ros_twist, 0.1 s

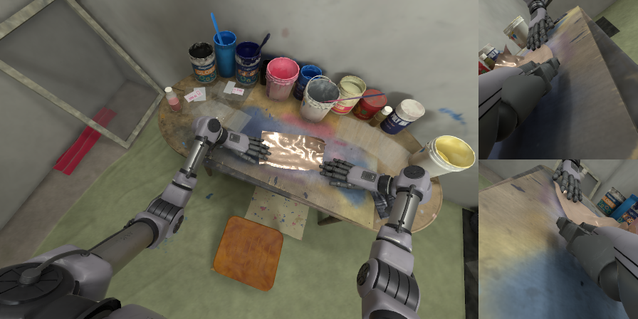R 592 -235 471, 4 25 -97, 11 96 25, 28, tips 55 104 74, 30 141 99, 5 153 102, -20 142 100, -44 122 85. L 547 155 469, 8 -25 -97, -24 93 -26, 29, tips 55 -104 74, 30 -143 97, 5 -154 101, -20 -145 98, -45 -123 84. Base. Camera 217 26 1198, 39 18 -91, 42 -91 0

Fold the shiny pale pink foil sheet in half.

right_twist: {linear: {x: 0.009, y: -0.044, z: 0.113}, angular: {x: -0.03, y: 0.00, z: -0.14}}
right_gripper: {position: 0.023}
right_thumb: {thumb_x: 0.000, thumb_y: 0.000, thumb_z: 0.000}
right_index: {index_x: 0.000, index_y: 0.000, index_z: 0.000}
right_middle: {middle_x: 0.000, middle_y: -0.004, middle_z: 0.009}
right_ring: {ring_x: 0.000, ring_y: 0.000, ring_z: 0.000}
right_little: {little_x: 0.000, little_y: 0.000, little_z: 0.000}
left_twist: {linear: {x: 0.000, y: 0.000, z: 0.000}, angular: {x: 0.00, y: 0.00, z: 0.00}}
left_gripper: {position: 0.014}
left_thumb: {thumb_x: 0.000, thumb_y: 0.000, thumb_z: 0.000}
left_index: {index_x: 0.000, index_y: 0.000, index_z: 0.000}
left_middle: {middle_x: 0.000, middle_y: 0.013, middle_z: 0.000}
left_ring: {ring_x: 0.000, ring_y: 0.000, ring_z: 0.000}
left_little: {little_x: 0.000, little_y: 0.000, little_z: 0.000}
cmd_vel: {linear: {x: 0.000, y: 0.000}, angular: {z: 0.00}}
